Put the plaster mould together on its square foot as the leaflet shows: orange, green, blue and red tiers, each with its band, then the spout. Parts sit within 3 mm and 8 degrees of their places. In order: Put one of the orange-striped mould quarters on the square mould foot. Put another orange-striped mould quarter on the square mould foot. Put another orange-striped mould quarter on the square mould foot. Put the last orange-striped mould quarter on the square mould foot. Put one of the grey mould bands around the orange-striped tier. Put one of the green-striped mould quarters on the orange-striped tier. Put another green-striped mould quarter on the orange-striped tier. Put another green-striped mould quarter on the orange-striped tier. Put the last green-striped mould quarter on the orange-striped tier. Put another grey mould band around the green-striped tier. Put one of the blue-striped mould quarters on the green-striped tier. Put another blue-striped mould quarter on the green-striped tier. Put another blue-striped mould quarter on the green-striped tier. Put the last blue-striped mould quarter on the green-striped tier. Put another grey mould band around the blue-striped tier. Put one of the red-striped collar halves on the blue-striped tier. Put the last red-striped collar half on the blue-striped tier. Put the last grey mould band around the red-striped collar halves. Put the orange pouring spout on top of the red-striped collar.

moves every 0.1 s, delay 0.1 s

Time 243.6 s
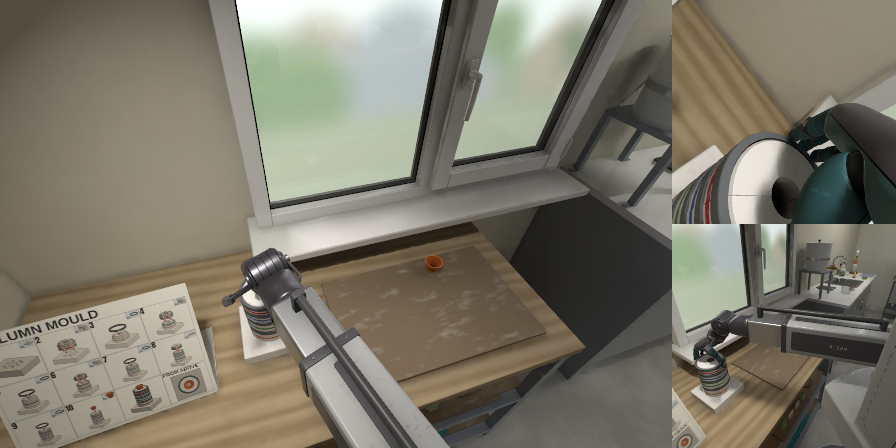C542 R453670374504600506448497585093t516479617i521610617m504612621r487608619l472599600e484621329

Rt497498499m500501499r500502499l500502499
Rt499494497i500505496m500505497r500506497l500504497
Rt501493496i500508494m500509493r500512493l500509493
Rt501493493i500511492m500510492r501511492l500512490
Rt500497495i500509492m500506494r501508494l500510492
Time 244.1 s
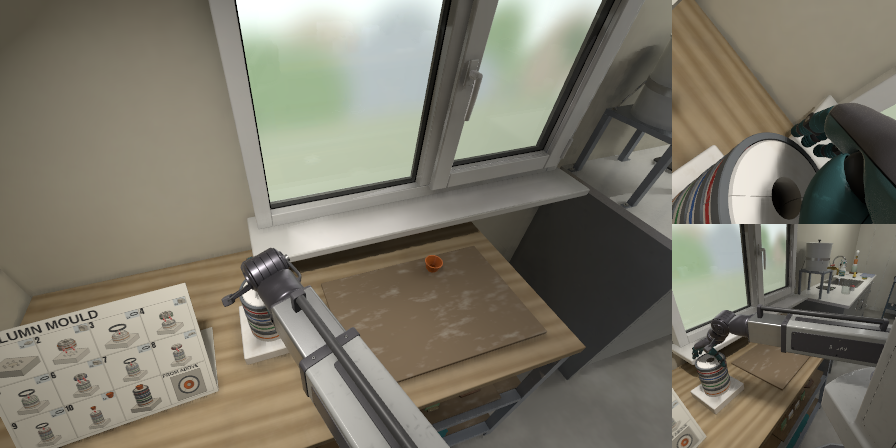C542 R453670374504600506448497585093t515470612i522618611m504620614r487619613l472609593e484621329

Rt500501498i500503496r500504496l499507494
Rt500502502i500499499r500502497
R502494501l499503497
R502484501t500501502i500499501r500500499
R501479500l500501499
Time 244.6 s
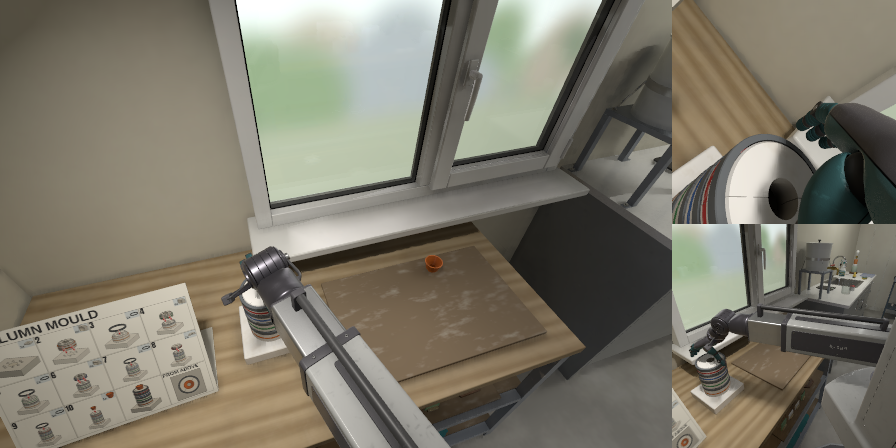C542 R453668374504600506448497585093t515472612i522621607m504622611r488623608l470616586e484620329

R501479500
R501485501
R501493501
hold
hold
